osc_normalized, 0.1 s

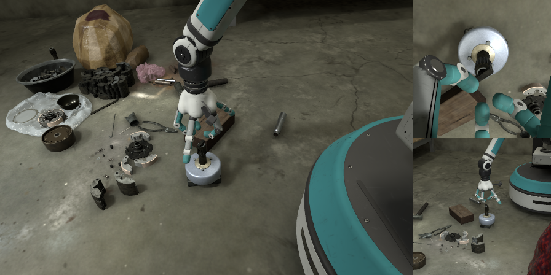R 498 -355 185, 0 0 -100, 77 -64 0, 24, tips 0 -20 133, 113 -36 129, 12 16 133, -12 16 133, -112 -36 129. Camera 513 219 686, -4 -74 -67, -99 10 -5

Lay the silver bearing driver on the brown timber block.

[-0.031, -0.022, 0.024, 0.000, 0.000, 0.000, 0.51, 0.000, -0.021, 0.000, 0.000, 0.000, 0.000, 0.010, 0.017, 0.000, -0.013, 0.017, 0.000, 0.000, 0.000, 0.000]
